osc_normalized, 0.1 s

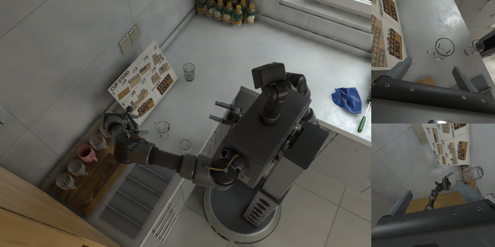R 343 -84 195, 90 38 20, 12 21 -97, 110. L 617 201 153, -22 -62 -76, -94 34 -1, 103. Base. Camera -80 587 1468, 34 -35 -87, -78 -63 -5

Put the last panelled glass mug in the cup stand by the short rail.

[0.000, 0.000, 0.000, 0.000, 0.000, 0.000, -1.00, -0.041, -0.036, 0.000, -0.003, -0.004, -0.089, -0.87, 0.000, 0.000, 0.000]
